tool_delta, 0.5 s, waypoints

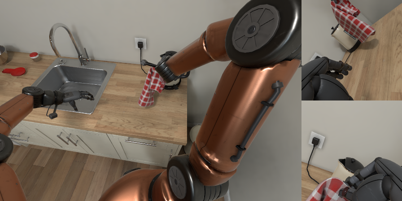R 39 448 548, -30 87 39, 44 -24 86, 0, tips 14 31 104, 18 43 106, 3 42 106, -11 38 102. L -347 597 440, 21 97 16, -78 26 -57, 81, tips 13 10 103, 18 -89 104, 3 -89 105, -11 -90 102. Head -36 52. Camera 749, 0 79 61, 100 0 0

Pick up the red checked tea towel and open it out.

R579504385487522469500t505540475i497473485m502485491r500500499 L500500500
